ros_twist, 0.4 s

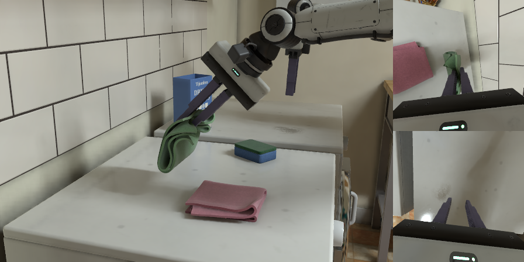R 590 -239 115, 5 0 -100, 0 -100 0, 44. L 729 387 149, 70 -5 -71, 71 -5 70, 12. Camera 458 1161 358, 30 -92 -27, -95 -31 0

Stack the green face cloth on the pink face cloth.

right_twist: {linear: {x: 0.000, y: 0.000, z: 0.000}, angular: {x: 0.00, y: 0.00, z: 0.00}}
right_gripper: {position: 0.044}
left_twist: {linear: {x: 0.015, y: 0.039, z: -0.017}, angular: {x: 0.00, y: -0.01, z: 0.10}}
left_gripper: {position: 0.007}
